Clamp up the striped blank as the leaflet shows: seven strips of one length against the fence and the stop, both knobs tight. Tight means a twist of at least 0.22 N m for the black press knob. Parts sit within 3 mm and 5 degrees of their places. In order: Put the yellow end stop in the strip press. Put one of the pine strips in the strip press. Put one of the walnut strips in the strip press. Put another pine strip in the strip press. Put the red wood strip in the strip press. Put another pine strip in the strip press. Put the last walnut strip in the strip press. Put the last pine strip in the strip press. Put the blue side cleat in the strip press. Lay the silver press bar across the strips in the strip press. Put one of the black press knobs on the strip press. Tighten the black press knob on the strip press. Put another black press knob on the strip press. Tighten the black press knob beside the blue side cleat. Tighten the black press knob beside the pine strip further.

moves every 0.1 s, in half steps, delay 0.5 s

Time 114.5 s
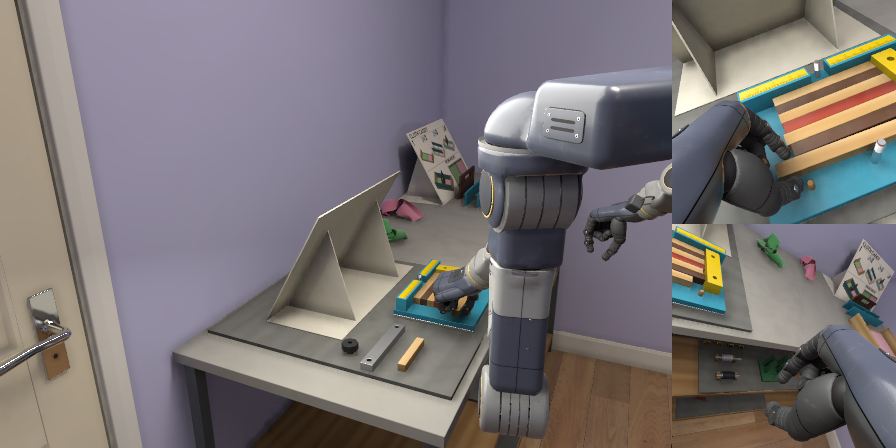C520 R640619521491598515451482585011t515529624i515566626m506544574r490540566l479540559e656626437 L561644507517593534588502453010t516471624i515434626m506457569r490460562l478460556e558626405

L496496486477500511500m500500502
L493498483472500514500t498501500m500499502
L491500482470500515500t499499500
L488500486470500515500t500497500
L485500493470500513500t501497500
L487498502480500508500t501497500
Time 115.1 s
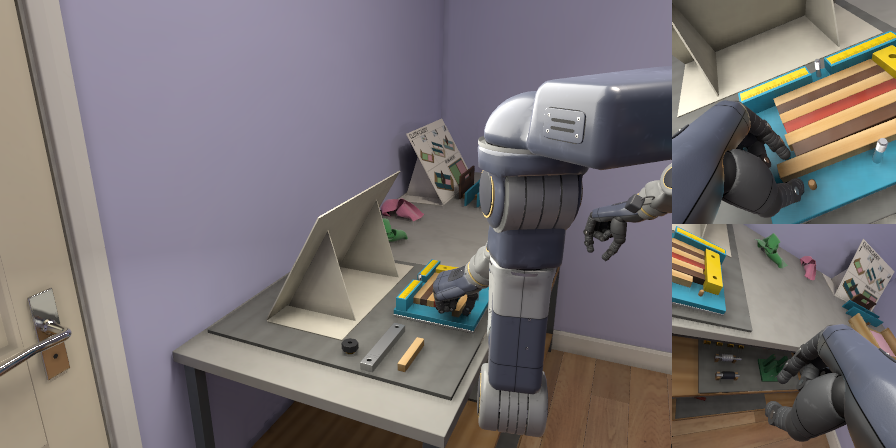C520 R640619521491598515451482585011t515529624i515566626m506544574r490540566l479540559e656626437 L560643506515594530588501453013t515474624i515434626m506457572r490460565l479461560e558627408

L489498509
L496498513
L506498519
L512498521t500501500
L512500521
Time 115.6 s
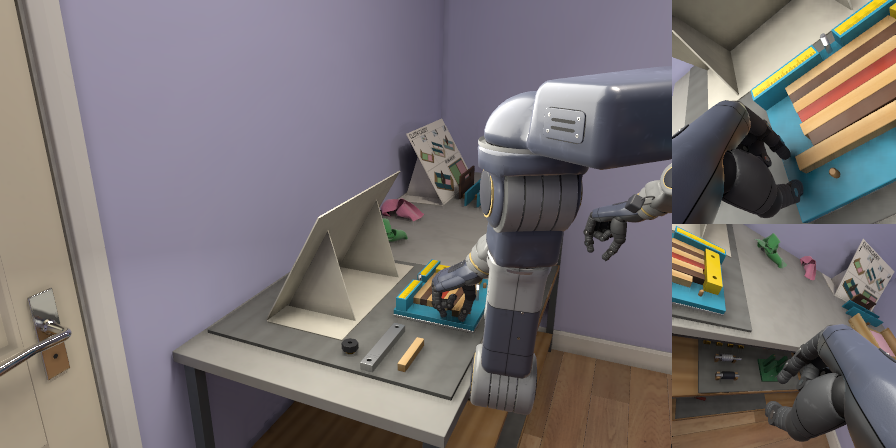C520 R640619521491598515451482585011t515529624i515566626m506544574r490540566l479540559e656626437 L557644502501600503588500453013t514473624i515434626m506457574r490460566l479461560e558626420

L510500520
L510500516
L508500509
hold
hold
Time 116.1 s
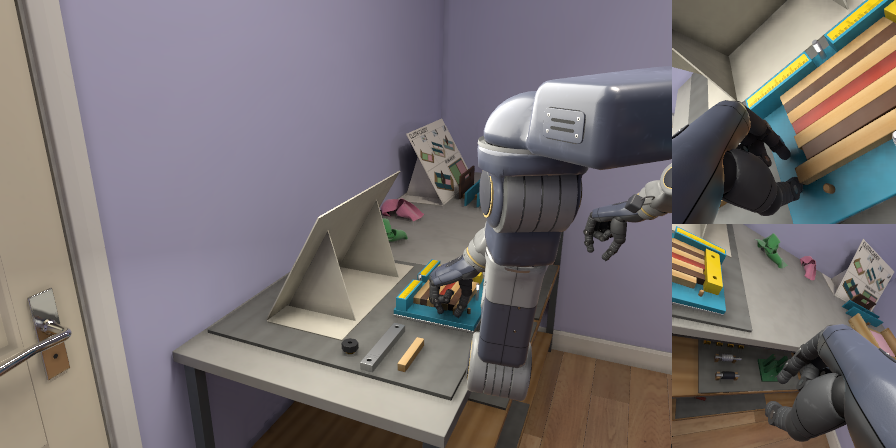C520 R640619521491598515451482585011t515529624i515566626m506544574r490540566l479540559e656626437 L557643506500600500588500453011t515471624i515434626m506456574r490460566l479461560e559625426

Lt502499500
L501498498i500501500
L496494492t503499500
L494488487
L500476487
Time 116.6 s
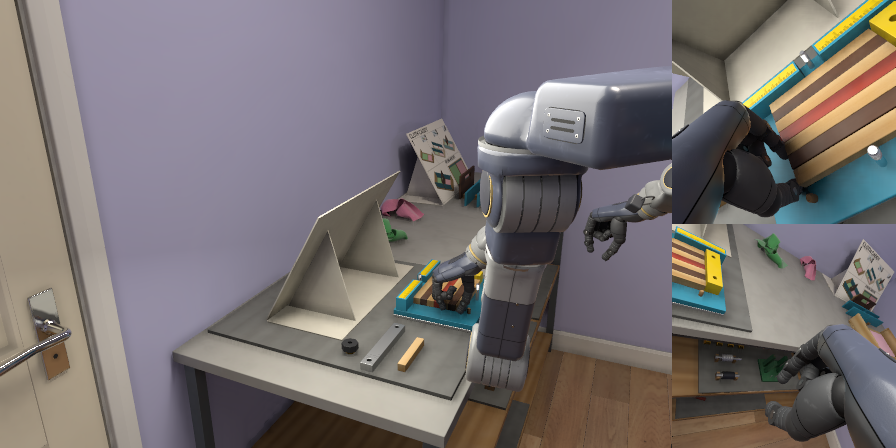C520 R640618521491598515451482585011t515529624i515566626m506544574r490540566l479540559e656626437 L559644510500600500588500453012t514472624i515434626m506456574r490460566l479461560e559624429

L511466493t499500500
L535474503
L559490513
L573498520
L575502522
L558510521
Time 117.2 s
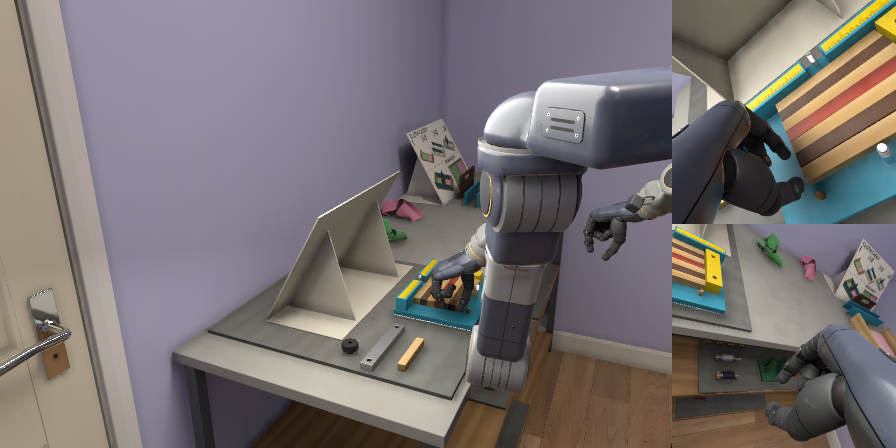C520 R640619521491598515451482585011t515529624i515566626m506544574r490540566l479540559e656626437 L558641508500600500588500453011t516471624i515435626m506456574r490460566l479461560e559624429

L534518518
L513524511503502499500
L500524506
L492516504
L490504505
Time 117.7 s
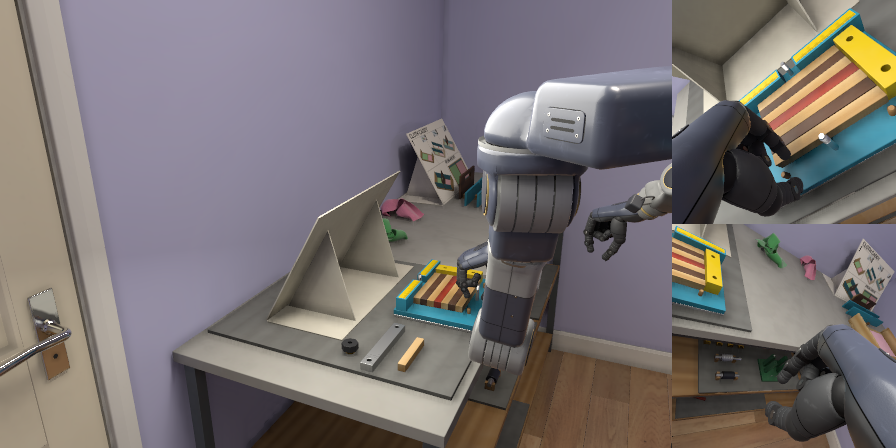C520 R640619521491598515451482585011t515529624i515566626m506544574r490540566l479540559e656626437 L574638513500600500588500453011t515471624i515435626m506456574r490460566l479461560e564621438

L489500507
L492498506
L495498503
Li500498500
hold
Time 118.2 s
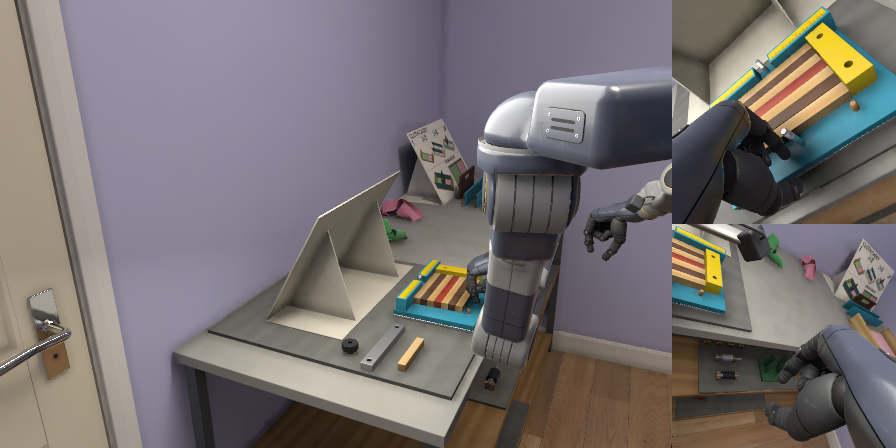C520 R640619521491598515451482585011t515529624i515566626m506544574r490540566l479540559e656626437 L578643516500600501588500452011t515471624i515435626m506456574r490460566l479461560e565620439

Li500496500
hold
R501496503500502500500t500495501i500504500 Li499495501
R506486525499504502500t500493501i500507500 L506496496
R510472554496506505500t500493500 L511488493i499495501
R516460585495510509500 L508458494
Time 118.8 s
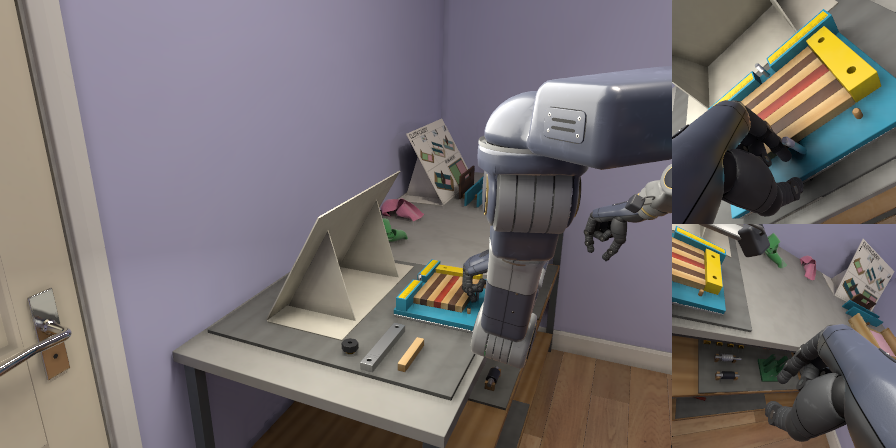C520 R640619521491598515451482585011t515529624i515566626m506544574r490540566l479540559e656626437 L577643518500600501588500452010t515472624i515437625m506456574r490460566l479461560e565620440

R519452607494512511500 L502432494500502500500i500501500
R521448614494514511500 L485446487504510499500i500502500
R520446612494514511500 L462474475511522499500
R518444611496514511500 L432496457515538499500
R516446611497516509500 L412502442519548500500
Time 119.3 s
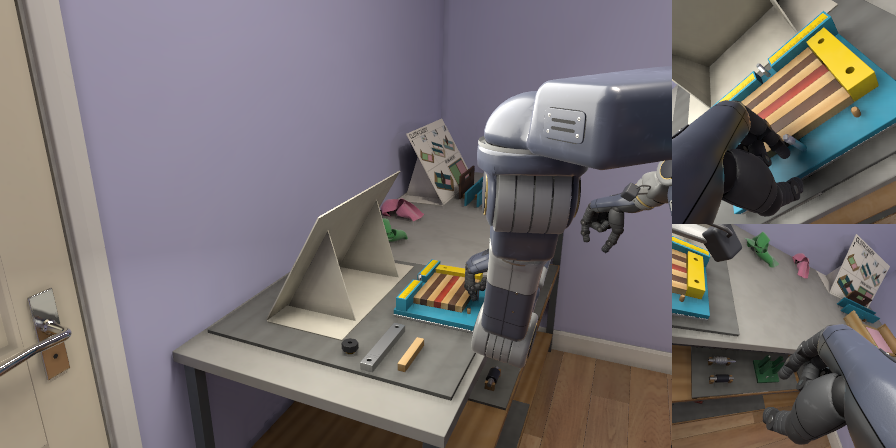C520 R642614530489598514455482587021t515522625i515572626m506544574r490540566l479540559e657627448 L578641517500600501588500452012t515472624i515433626m506456574r490460566l479461560e565620440

R514448612497516509500 L411492431516544503500
R515448614496514511500 L416478428508536507500
R519452614496514511500 L418470429501530509500
R521454610497514509500 L419468427499524510500
R515462589498512508500 L419468427499524510500
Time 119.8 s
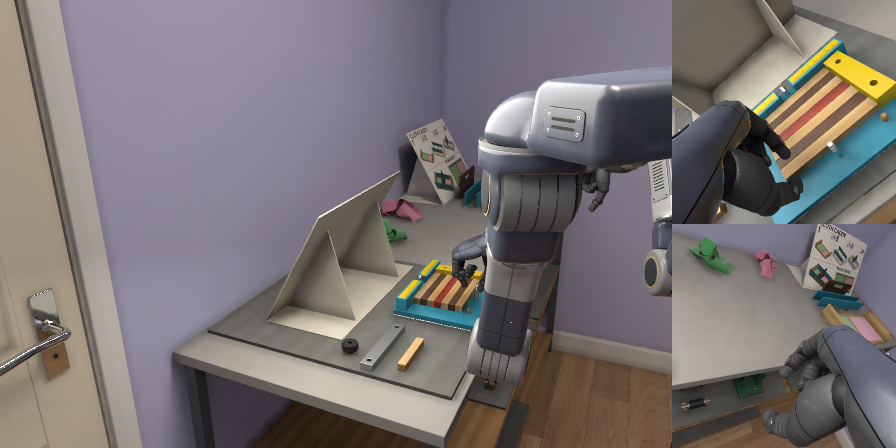C520 R648600562480597510468484594022t515521624i515572626m506544574r490540566l479540559e660617485 L568632511502600509575505434011t515472624i515434626m506456574r490460566l479461560e560623431

R510474560500510506500 L417468426499526510500
R505486529501506503500 L414470428499530510500
L419474433501532509500
L437480448504526506500
L459488463503520503500
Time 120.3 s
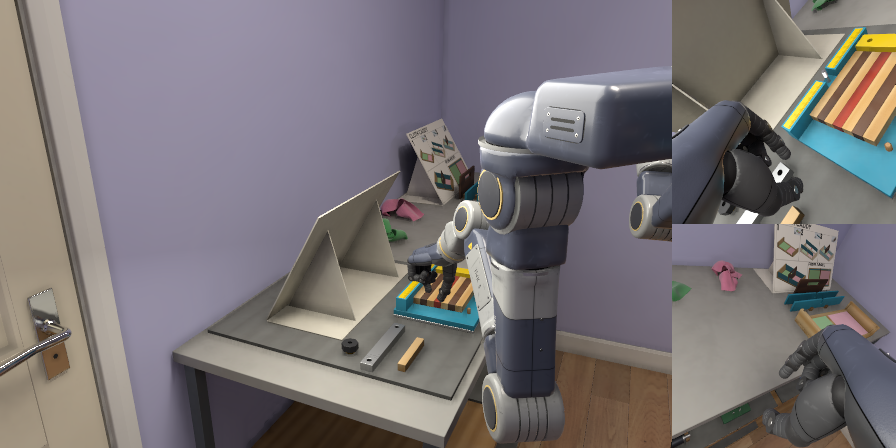C520 R652587593471595507482487598022t515521624i515572626m506544574r490540566l479540559e663596508 L544625492500599514550512415011t515472624i515434626m506456574r490460566l479461560e560626402

L479496480
hold
hold
hold
hold
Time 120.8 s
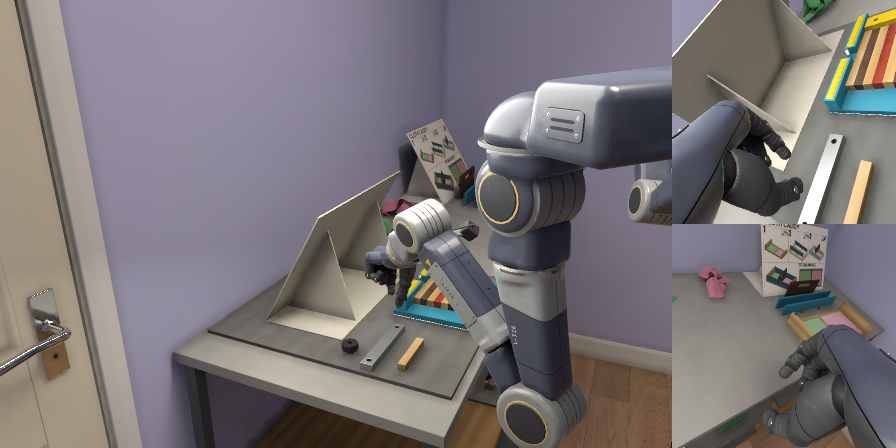C520 R653584599469595508485487598022t515521624i515572626m506544574r490540566l479540559e663589512 L523618475496599517526517405011t515472624i515434626m506456574r490460566l479461560e566626400

hold
hold
R497498497
hold
R499498496
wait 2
B500497504
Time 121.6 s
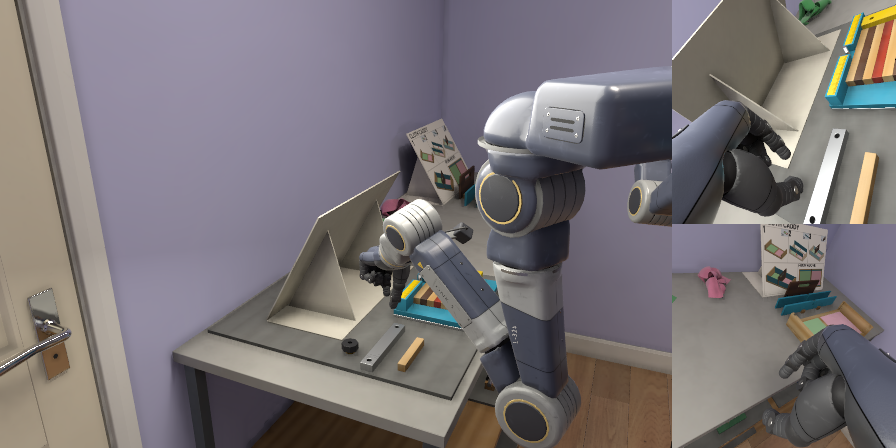C520 R653585599469595508485487598022t515521624i515572626m506544574r490540566l479540559e663590512 L522618474496599516524517404011t515472624i515434626m506456574r490460566l479461560e566626402

B500493510
B500488518
B500483525
B501478532
B501474539
R502500501 B501469545
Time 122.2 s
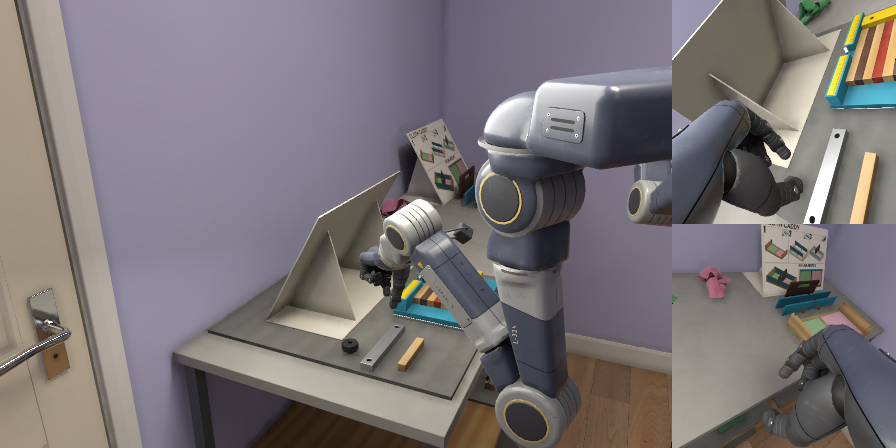C520 R652584599469595508485487598022t515521624i515572626m506544574r490540566l479540559e663590513 L522618473496599516524517404011t515472624i515434626m506456574r490460566l479461560e566626402

B501465551
L503498499 B502462557
B503459562
B503455566
B503452570
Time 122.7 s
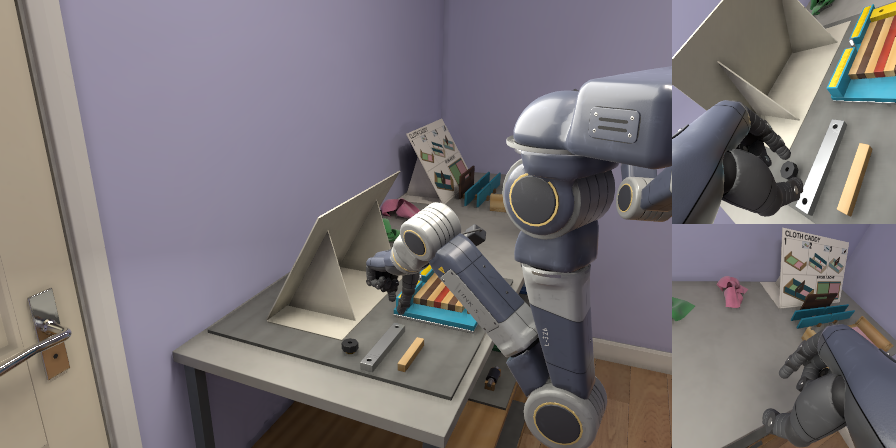C520 R641584606469595505475487596022t515521624i515572626m506544574r490540566l479540559e661590521 L525618467494599516534517408011t515472624i515434626m506456574r490460566l479461560e577626401

B503450574
B503449577
B504447579
B504446580
B504445581
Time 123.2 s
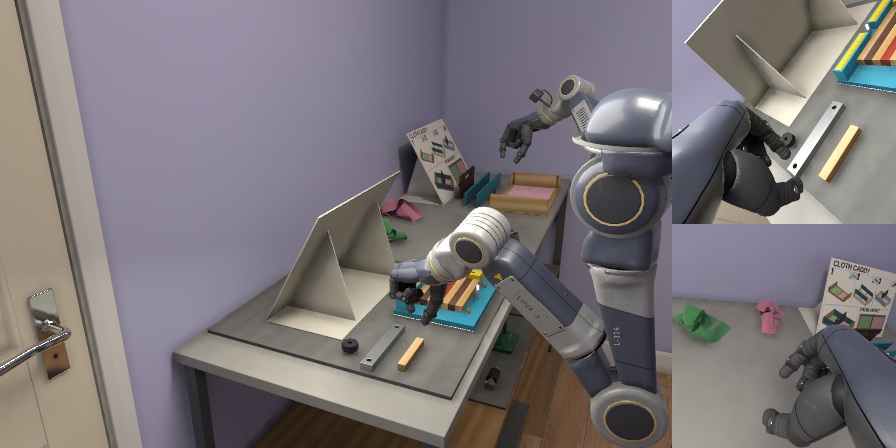C520 R616584617469595497454487588022t515521624i515572626m506544574r490540566l479540559e654590539 L534618456491599514554517418011t515472624i515434626m506456574r490460566l479461560e599626403

B504445581
B504446581
B504447580
B504447578
B503449576
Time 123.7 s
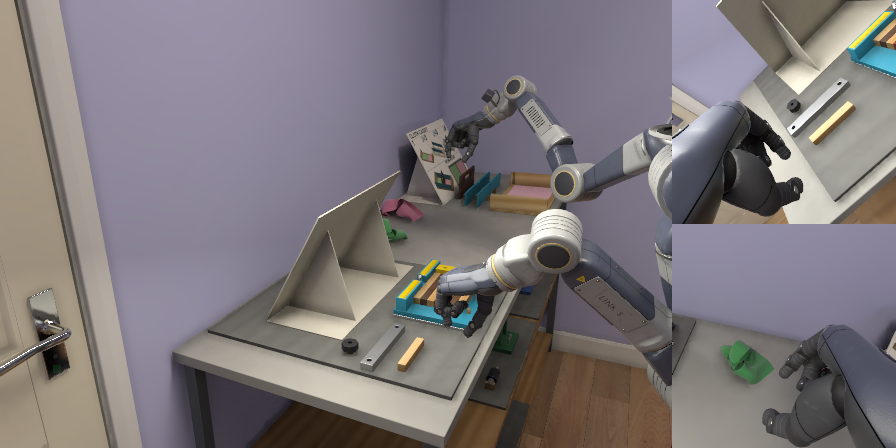C520 R580584623471595488430487570022t515521624i515572626m506544574r490540566l479540559e639590560 L549618444487599511576517437011t515472624i515434626m506456574r490460566l479461560e627626413

B503451572
B503454568
B503457564
B502460560
B502463555
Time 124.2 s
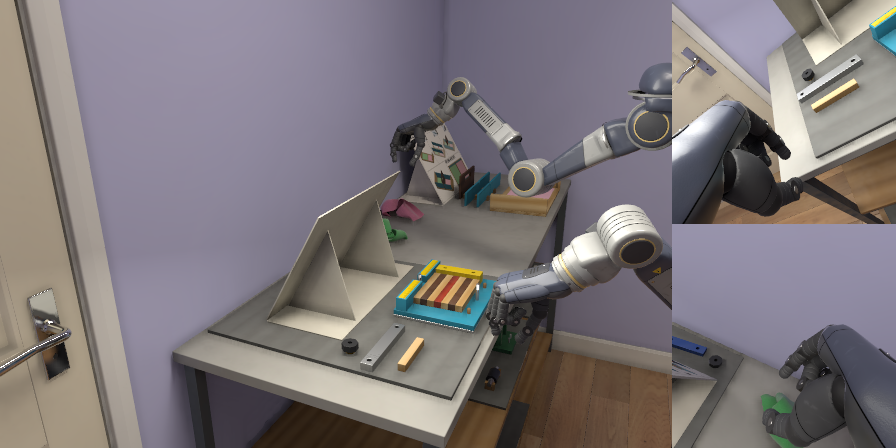C520 R542584617476595480412487545022t515521624i515572626m506544574r490540566l479540559e618590575 L568618438484599507592517464011t515472624i515434626m506456574r490460566l479461560e652626432

B501467548
B501472542
B501476536
B501481529
B500485522
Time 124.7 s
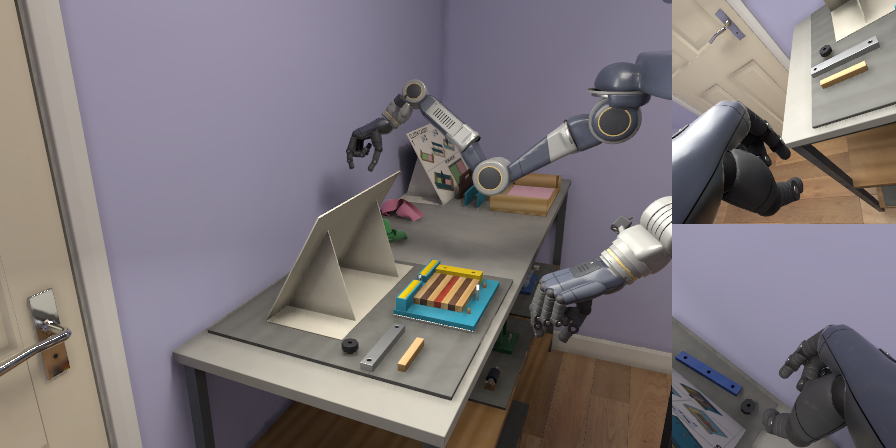C520 R513585603482595474403487521022t515521624i515572626m506544574r490540566l479540559e597590582 L584618437483599502598517489011t515472624i515434626m506456574r490460566l479461560e667626452

B500490514
B500495507
hold
hold
hold
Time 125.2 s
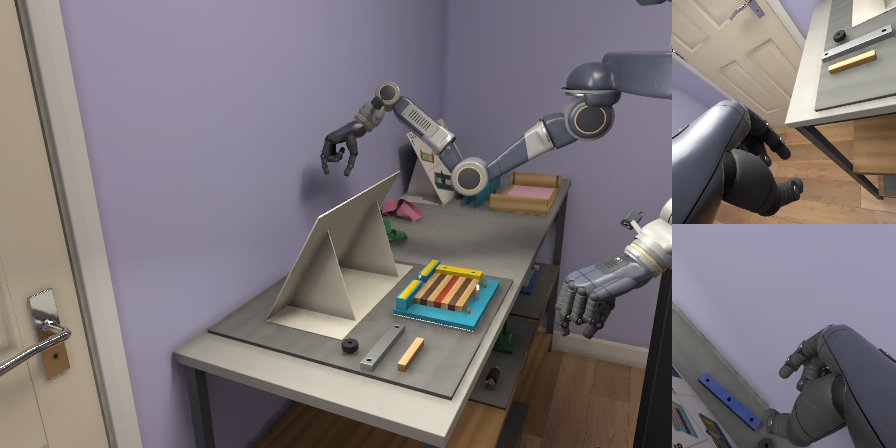C520 R497585592486595472401487505022t515521624i515572626m506544574r490540566l479540559e584590584 L594618438483599499598517504011t515472624i515434626m506456574r490460566l479461560e673626466

hold
hold
R496534505492508498500
R491568510485518495500
R487584508481522494500
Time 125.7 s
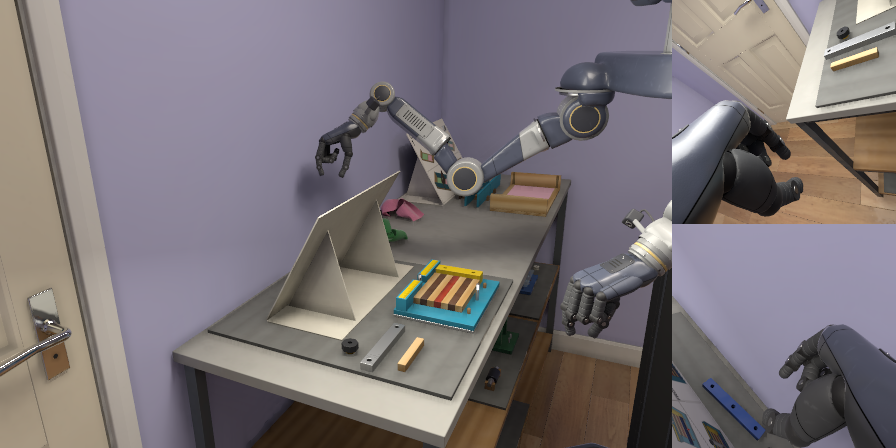C520 R495584589487595471401487502022t515521624i515572626m506544574r490540566l479540559e582590584 L596618438483599499598517507011t515472624i515434626m506456574r490460566l479461560e674626469

R487584508481522494500
R487582508482520496500
R487580508482520496500
R488580511481522494500
R488578511483520494500
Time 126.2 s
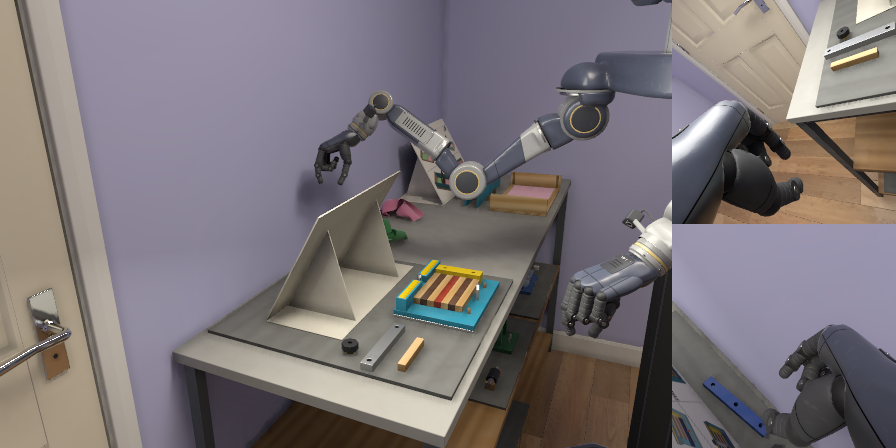C520 R494592590487593467401490510022t515521624i515572626m506544574r490540566l479540559e584593583 L596618438483599499598517507011t515472624i515434626m506456574r490460566l479461560e674626469

R489572509491512497500
R489566507
R489560507
R490554505
R492548506
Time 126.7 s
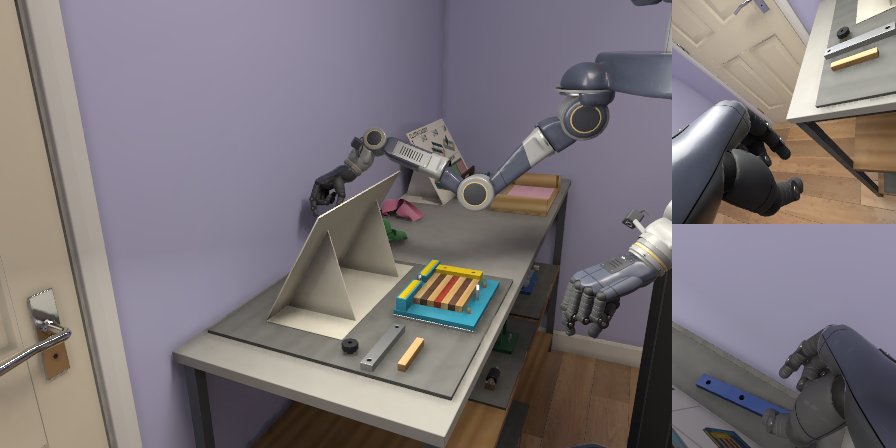C520 R489615592484587453405499531022t515521624i515572626m506544574r490540566l479540559e589600581 L596618438483599499598517507011t515472624i515434626m506456574r490460566l479461560e674626469

R494540504
R497520503
R500504500
hold
hold
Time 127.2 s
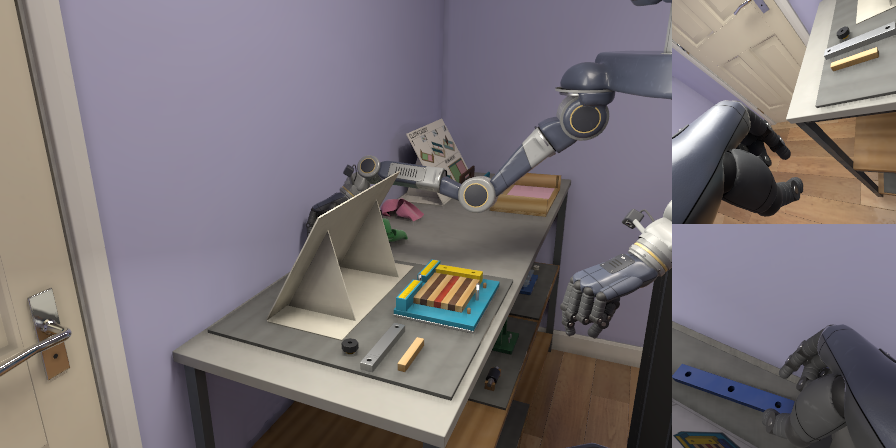C520 R485634594483585450406502535022t515521624i515572626m506544574r490540566l479540559e590601581 L596618438483599499598517507011t515472624i515434626m506456574r490460566l479461560e674626469

R504514499
R504532499
R503538497499502502500
R503532497
R503520499
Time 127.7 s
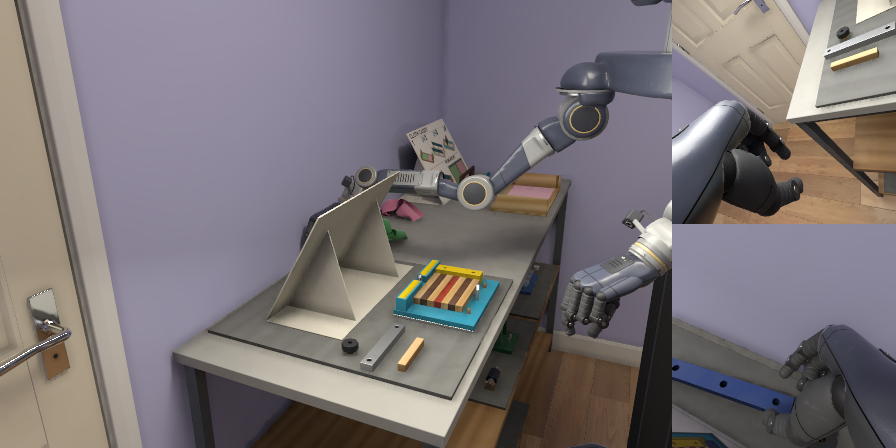C520 R484640595483585450407502535022t515521624i515572626m506544574r490540566l479540559e589600582 L596618438483599499598517507011t515472624i515434626m506456574r490460566l479461560e674626469

hold
hold
R503498499
Rt501504500i500495500
Rt501505500i500494500
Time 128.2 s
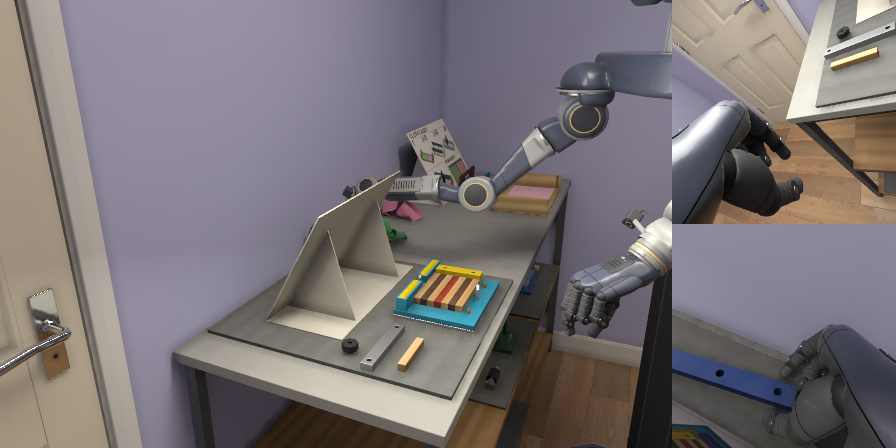C520 R484647595482585450407501536022t515521624i515572626m506544574r490540566l479540559e590601581 L596618438483599499598517507011t515472624i515434626m506456574r490460566l479461560e674626469

Rt500505500i500494500
Rt500504500i500494499
Rt500503500i500494499
Rt500503500i500494500
Rt500499500i499500500
Rt501512497i502489497m500500498r500500499l500500499
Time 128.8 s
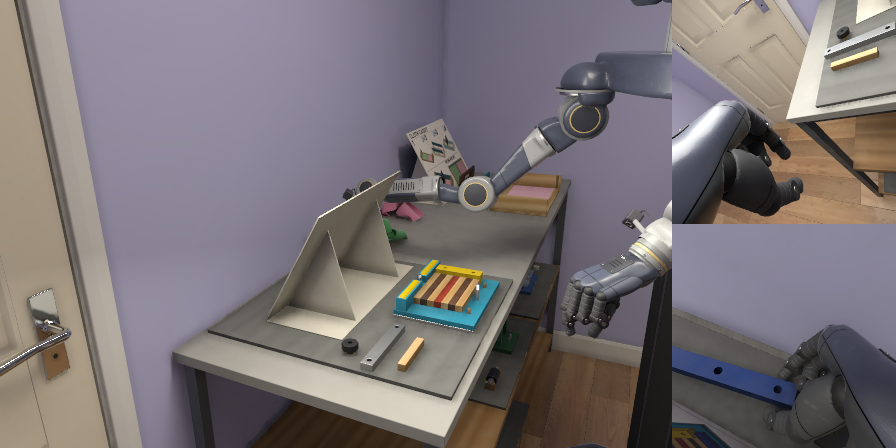C520 R484648595482585450407501536016t515525624i515568626m506544574r490540566l479540559e590601582 L596618438483599499598517507011t515472624i515434626m506456574r490460566l479461560e674626469

Rt502525492i504478491m500500497r500500497l500500498
Rt504533487i506470486
Rt503531487m500500497r500500497l501501497
Rt503532487i506469485m500500497r500500497
Rm500500497l501501498
Rm500500497r500500497l500500498
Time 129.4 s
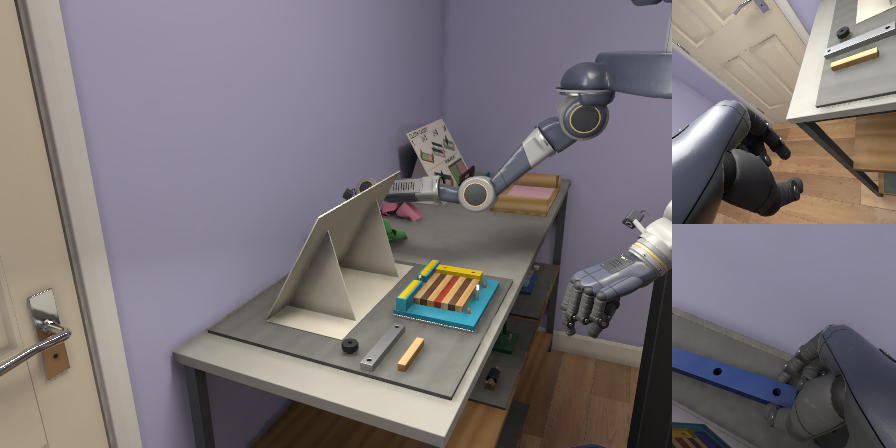C520 R484648595482585450407501536011t515527624i515563625m506544574r490540566l479540559e590601582 L596618438483599499598517507011t515472624i515434626m506456574r490460566l479461560e674626469

hold
Rm500500497r500501497l500500498
hold
R504494499m500500497l500501498 Lt500504500i500496500
R510476508503504499500m500500497r499501498 Lt500510500i500490500
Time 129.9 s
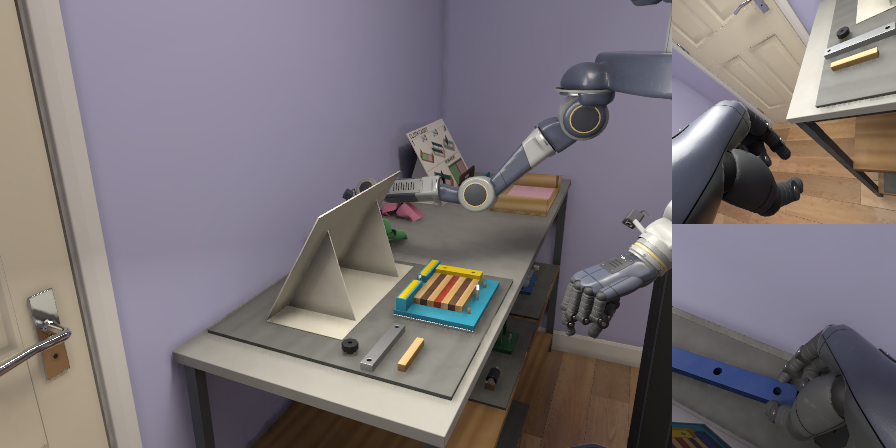C520 R484648595482585450407501536008t515530624i515562625m506544569r490540561l479541555e590601582 L596618438483599499598517507011t515472624i515434626m506456574r490460566l479461560e674626469

R518458516504506499500 Li500491500
R529450526505510497500
R542450539508514496500t504532487m500501499r500502499l500500499
R553448551510518495500
R560448562510522495500
R570448569513524494500
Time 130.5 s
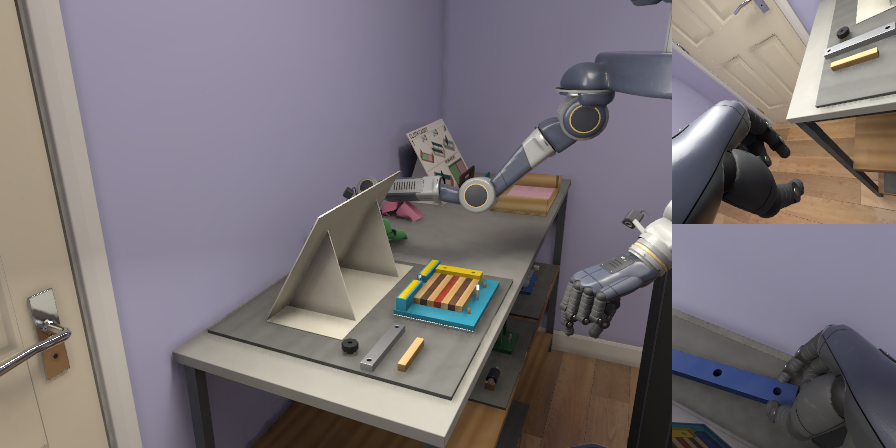C520 R485646596481585451407501538009t515530624i515562625m506544564r490541557l479541552e591602581 L596618438483599499598517507017t515475624i515431626m506456574r490460566l479461560e674626469

R579450574515526492500
R585452574515526492500
R588456571515524492500
R594456567514522490500
R600456562514518488500
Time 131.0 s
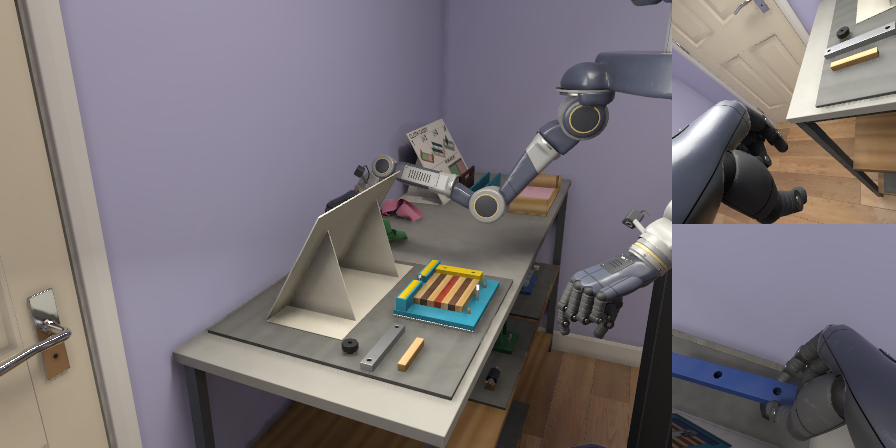C520 R496633608477589461414500551009t515530624i515562625m506545563r490543556l478542551e598609581 L596618438483599499598517507026t515481624i515425626m506456574r490460566l479461560e674626469

R607456552517514487500
R614460537515508486500
R616466507511498485500
R612476474509490484500
R597488437504484487500
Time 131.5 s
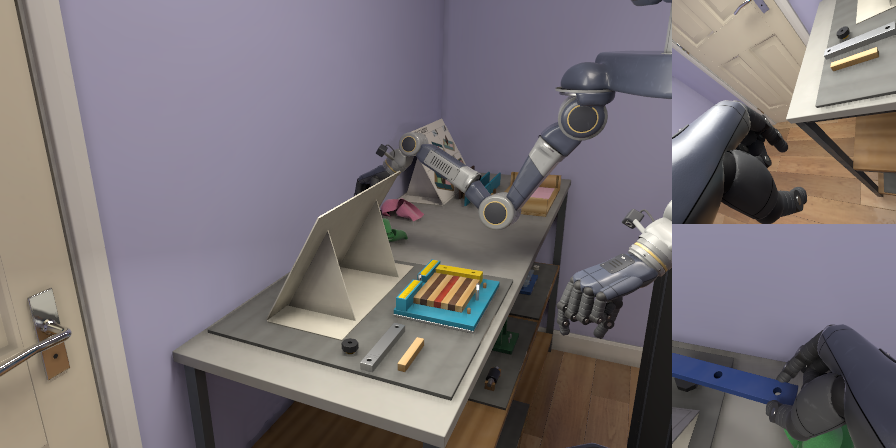C520 R520620629476595480429497570009t515530624i515562625m506545563r490543556l478542551e605613582 L596618438483599499598517507026t515481624i515425626m506456574r490460566l479461560e674626469

R580500411497480489500
R561504398494480494500
R543504390492480498500t505532486
R532506382489482501500
R525508378487484502500 L499500504
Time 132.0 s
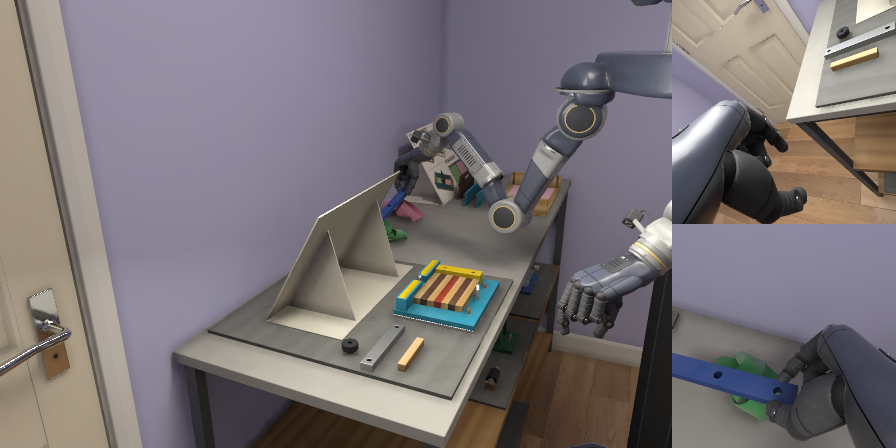C520 R550611634487599493431496573009t515530624i515562625m506545563r490543556l478542551e613618583 L596618439483599499598517507026t515481624i515425626m506456574r490460566l479461560e674626469

R517510377485488506500 L480498521503506499500
R513512378485490508500 L459498541504516495500
R508518380485490508500 L437498563505522491500
R505522382482492509500 L422496584508526490500
R503526381482494509500 L418494591508530490500
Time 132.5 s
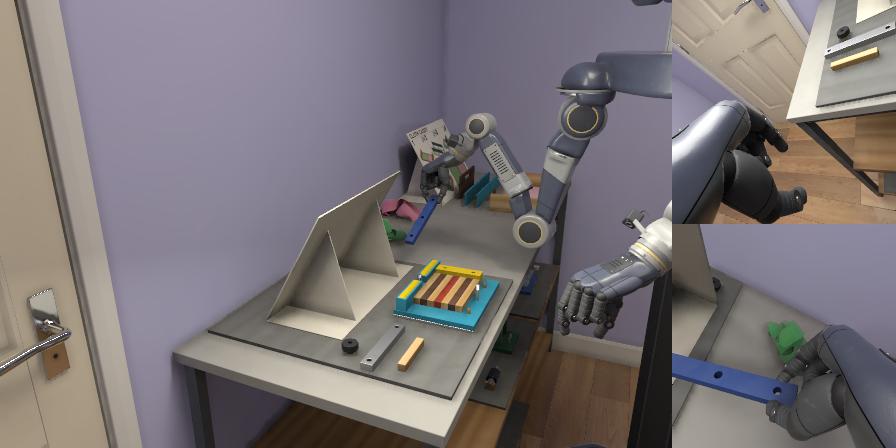C520 R566612606492599488420501560009t515530624i515562625m506545563r490543556l478542551e626624573 L596618438483599499598517507026t515481624i515425626m506456574r490460566l479461560e674626469

R504530379484494510500 L417496593507530492500
R501532380484496511500 L415498592507530492500
R498532384483496513500 L415498592508530490500
R496536385483496513500 L416500590508530490500
R495538389484498511500 L421504586507528492500
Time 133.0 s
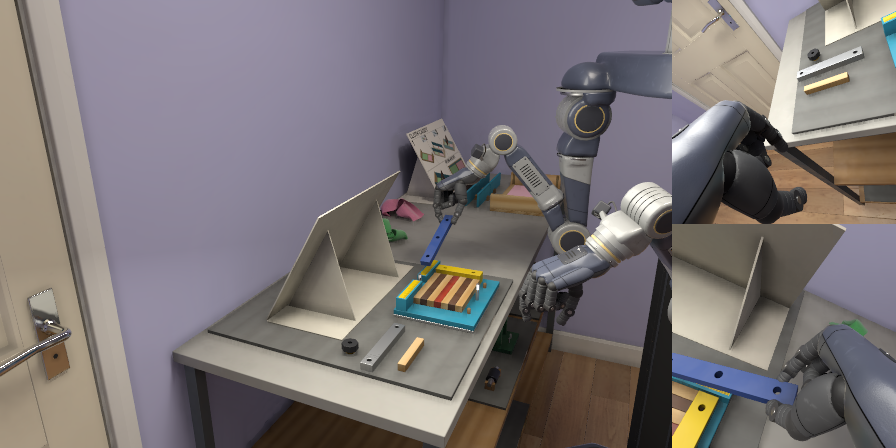C520 R568616572487596474415503552008t515530624i515562625m506545563r490543556l478542551e646627566 L582618452490599505599511492026t515481624i515425626m506456574r490460566l479461560e661626463

R495534412487498508500 L438510568506522496500
R499526441489500507500 L458514545505514497500
R501514471 L480508523504508499500
L496502507
R502498501
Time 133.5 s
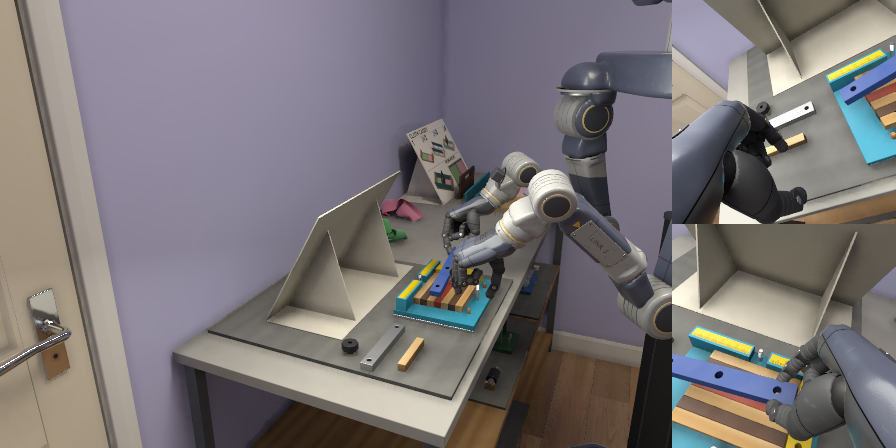C520 R567625538479589460412501548008t515530624i515562625m506545563r490543556l478542551e661625571 L559618478504599513593501464026t515481624i515425626m506456574r490460566l479461560e636620462

hold
hold
hold
R499500502
hold
